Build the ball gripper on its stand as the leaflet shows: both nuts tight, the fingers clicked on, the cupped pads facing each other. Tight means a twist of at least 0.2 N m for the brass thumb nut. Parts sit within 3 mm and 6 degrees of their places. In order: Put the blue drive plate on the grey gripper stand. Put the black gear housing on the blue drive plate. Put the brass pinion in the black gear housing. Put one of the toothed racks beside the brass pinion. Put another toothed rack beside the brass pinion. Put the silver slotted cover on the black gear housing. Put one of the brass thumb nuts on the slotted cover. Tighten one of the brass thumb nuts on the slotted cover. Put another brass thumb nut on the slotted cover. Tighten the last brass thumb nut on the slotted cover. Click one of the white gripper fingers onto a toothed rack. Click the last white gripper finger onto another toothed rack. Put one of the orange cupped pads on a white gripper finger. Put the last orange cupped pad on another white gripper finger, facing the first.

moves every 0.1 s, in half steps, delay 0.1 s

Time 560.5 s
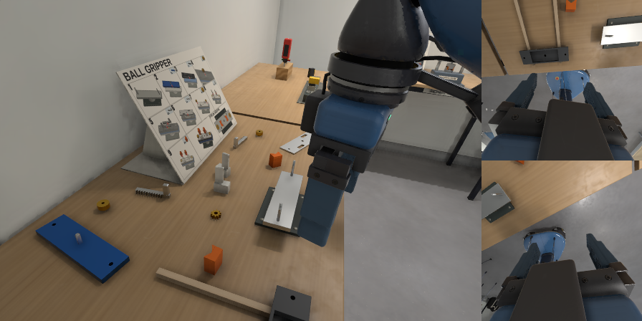C531 R589547409500600500556500583094e641509352 L528548305500600500556500583094e585512255

hold
B501499501
B504498502
B507496504
B511494506
B515493508
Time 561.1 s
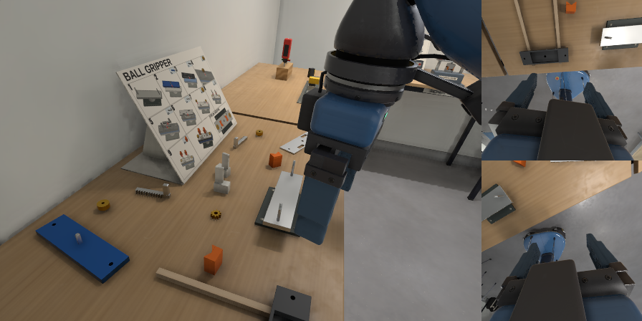C531 R586547411499600500555500583094e639509355 L527547307500600500555500583094e584512257

B519491510
B521489511
B524487513
B527487515
B529486516
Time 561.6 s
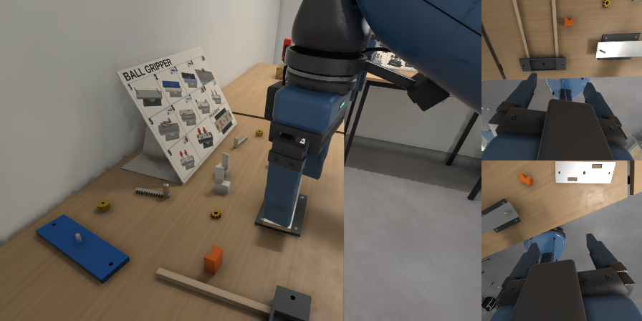C531 R572547420499600500551500586094e628509367 L518547313500600500551500586094e577512266

B531484516
B533483518
B534483519
B534483519
B535482519
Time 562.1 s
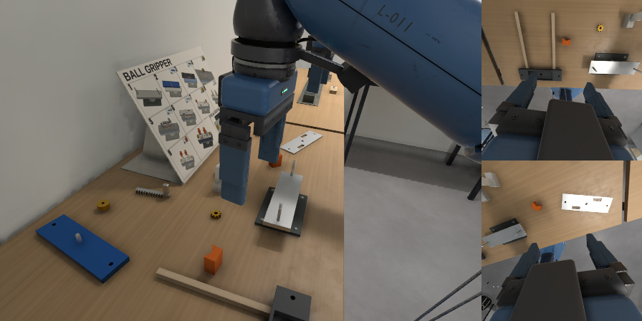C531 R551547432500600500545500589094e611509382 L505548321500600500545500589094e567512278

B536482519
B535483519
B534483519
B533483518
B532484517
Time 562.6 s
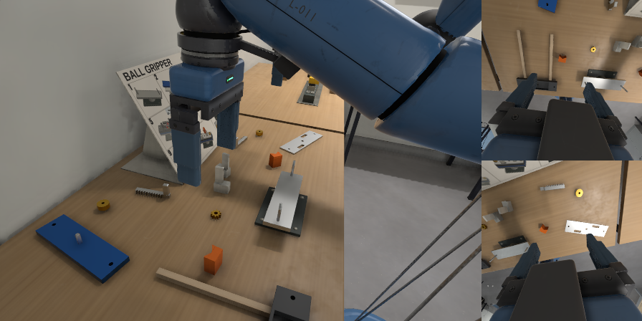C531 R529547442500600500538500592094e592509397 L490548329500600500538500592094e556512291

B530485516
B527486515
B524488513
B522489512
B519490510
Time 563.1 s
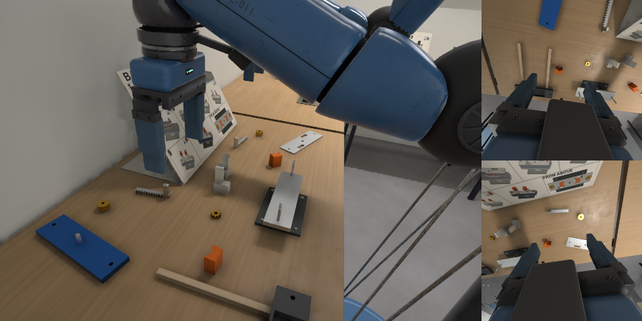C531 R511547449500600500533500594094e576509408 L479548334500600500533500594094e547512299

B516492509
B512494507
B508495505
B505497502
hold
